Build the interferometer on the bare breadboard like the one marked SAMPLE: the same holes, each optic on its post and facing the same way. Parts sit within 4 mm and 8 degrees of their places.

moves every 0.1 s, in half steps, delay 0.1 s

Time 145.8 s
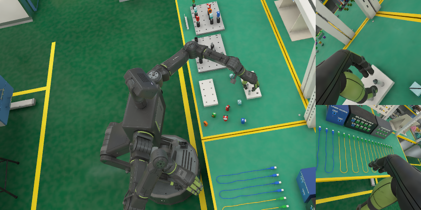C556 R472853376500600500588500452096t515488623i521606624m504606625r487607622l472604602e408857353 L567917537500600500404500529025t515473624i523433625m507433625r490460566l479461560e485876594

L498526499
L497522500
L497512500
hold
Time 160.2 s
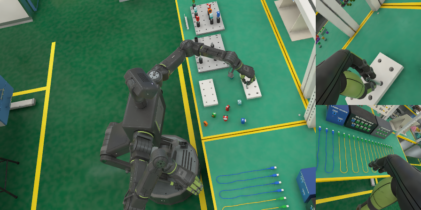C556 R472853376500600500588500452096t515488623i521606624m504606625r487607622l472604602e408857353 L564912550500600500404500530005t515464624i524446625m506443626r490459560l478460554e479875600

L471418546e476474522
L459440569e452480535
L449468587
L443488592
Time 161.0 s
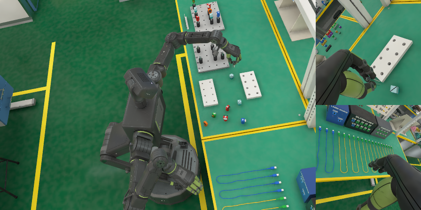C556 R472853376500600500588500452096t515488623i521606624m504606625r487607622l472604602e408857353 L544897581500600500404500529005t515464624i524446625m506443626r490459560l478460554e451870616

L443504592
L444504593
L443502592
L441500591
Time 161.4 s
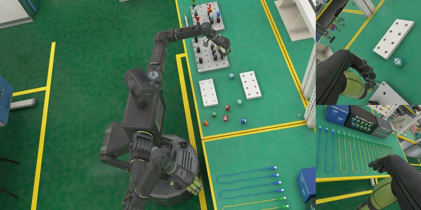C556 R472853376500600500588500452096t515488623i521606624m504606625r487607622l472604602e408857353 L531898602500600500404500530005t515464624i524446625m506443626r490459560l478460554e434869619

L440498592e442502505
L439502590
L442504589
L444502590
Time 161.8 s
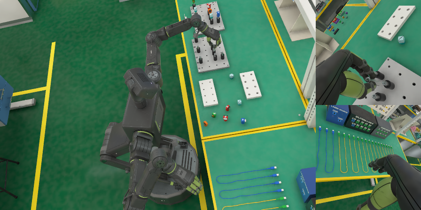C556 R472853376500600500588500452096t515488623i521606624m504606625r487607622l472604602e408857353 L517898622501600500404501530005t515464624i524446625m506443626r490459560l478460554e423869619

L444502590t499495498i499501500m500504498r500499499
L444500590
L445500589
L446500587
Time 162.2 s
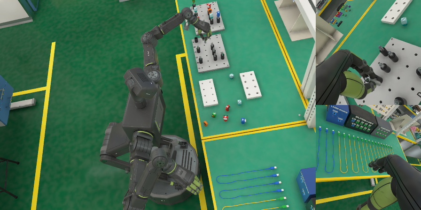C556 R472853376500600500588500452096t515488623i521606624m504606625r487607622l472604602e408857353 L504899643500600500404500529005t515464624i523446625m506443625r490458560l478460554e418869619

L450510582
L456526574
L467536555t500494498
L483534530t500495499
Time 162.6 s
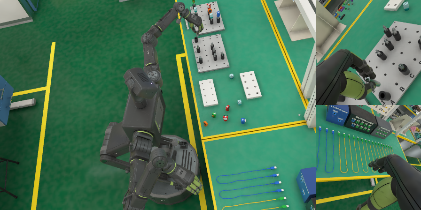C556 R472853376500600500588500452096t515488623i521606624m504606625r487607622l472604602e408857353 L493903660500600499404501530005t515464624i523446625m506443625r490458559l478460554e420869619

L495524511
L499510502
hold
hold
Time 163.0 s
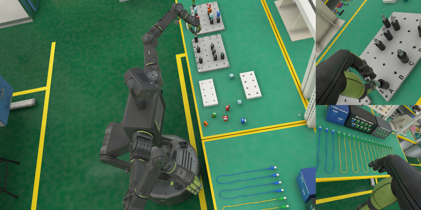C556 R472853376500600500588500452096t515488623i521606624m504606625r487607622l472604602e408857353 L491908663500600500404500530005t515464624i523446625m506443625r490458559l478460554e420870619

hold
hold
L504498495
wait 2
L502496497
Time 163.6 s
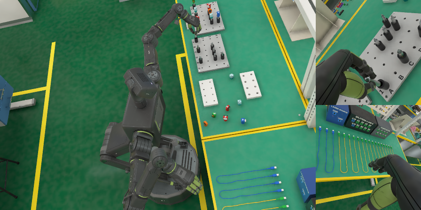C556 R472853376500600500588500452096t515488623i521606624m504606625r487607622l472604602e408857353 L491908663500600500404500529005t515464624i523446625m506443625r490458559l478460554e420870619

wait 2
L502504497
L504512495
L504516495
L501516498
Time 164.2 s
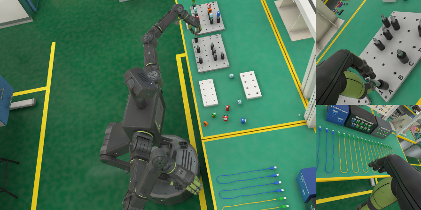C556 R472853376500600500588500452096t515488623i521606624m504606625r487607622l472604602e408857353 L492910662500600500404500529005t515464624i523446625m506443625r490458559l478460554e419870619

L501510498
L501502498
hold
hold
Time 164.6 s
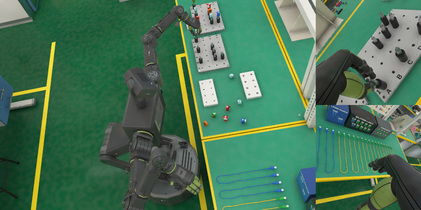C556 R472853376500600500588500452096t515488623i521606624m504606625r487607622l472604602e408857353 L492912662500600500404500529005t515464624i523446625m506443625r490458559l478460554e419870619

L502510497
L502522497
L501526498
L501524498
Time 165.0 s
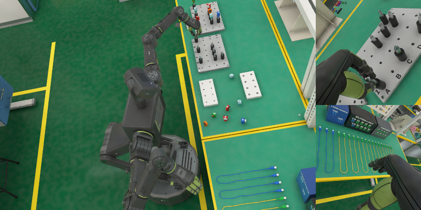C556 R472853376500600500588500452096t515488623i521606624m504606625r487607622l472604602e408857353 L492916662500600500404500529005t515464624i523446625m506443625r490458559l478460554e419871619

L501512498
hold
hold
L502500497
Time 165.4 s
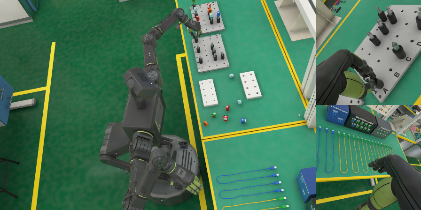C556 R472853376500600500588500452096t515488623i521606624m504606625r487607622l472604602e408857353 L492918662500600500404500529005t515464624i523446625m506443625r490458559l478460554e419871619

hold
L501500498t499496499i500501500m500503499
Lt500499500i501500500m500501500
Lt500501500i500499500m500499500
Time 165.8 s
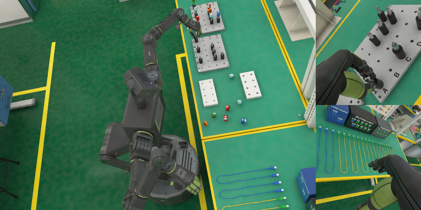C556 R472853376500600500588500452096t515488623i521606624m504606625r487607622l472604602e408857353 L492918662500600500404500529005t515464624i523446626m506443625r490458559l478460554e419871619

Lt500503500i500496500m500497500
Lt500505500i499494500m500495500
Lt500509500i500489500m500490500r500500502l500500502
Lt500506500m500493500
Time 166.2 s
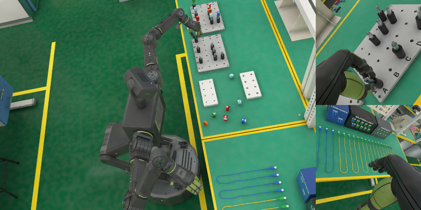C556 R472853376500600500588500452096t515488623i521606624m504606625r487607622l472604602e408857353 L492918662500600500404500529013t515468625i523441625m506439625r490458559l478460554e419871619

hold
Lr500500502l500500502
Li500499500
L501494498r500500502l500500502
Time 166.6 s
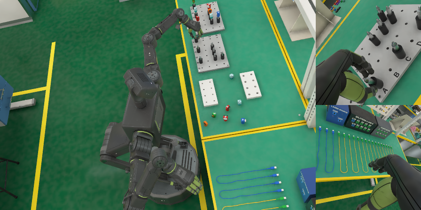C556 R472853376500600500588500452096t515488623i521606624m504606625r487607622l472604602e408857353 L492918662500600500404500529025t515473625i524434625m506433625r490458563l478460557e419871619

L502474497r500500502
L507454490
L522444467500506500500
L537446440500512500500r500501501l501501501
